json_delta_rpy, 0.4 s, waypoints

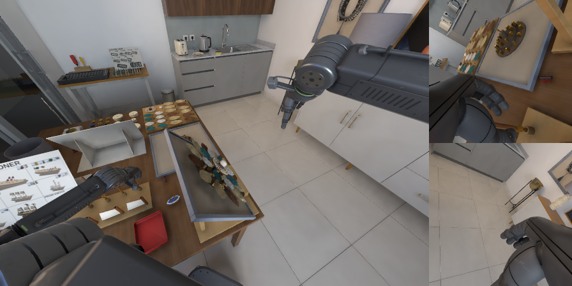R 568 -40 1260, 0 0 -100, 100 0 0, 81, tips 13 -10 103, 18 89 104, 3 89 105, -11 90 102, -24 88 86. L 340 510 912, -5 19 -98, -96 -28 -1, 25, tips 12 -21 104, 20 -58 106, 6 -58 105, -8 -33 55, -18 -33 50. Base. Camera 130 31 1514, 67 26 -69, 35 -94 0

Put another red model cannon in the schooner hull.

{"right": {"position": {"x": 0.0, "y": -0.1, "z": -0.1}}, "left": {"position": {"x": 89.0, "y": -7.1, "z": -44.5}, "rotation": {"roll": 0.0, "pitch": 2.5, "yaw": -28.9}, "thumb": {"thumb_x": 0.0, "thumb_y": -0.1, "thumb_z": 0.0}, "index": {"index_x": 0.0, "index_y": 0.7, "index_z": 0.0}, "middle": {"middle_x": 0.0, "middle_y": 0.7, "middle_z": -0.1}, "ring": {"ring_x": 0.0, "ring_y": 0.1, "ring_z": 0.0}, "little": {"little_x": 0.2, "little_y": -0.1, "little_z": 0.0}}}
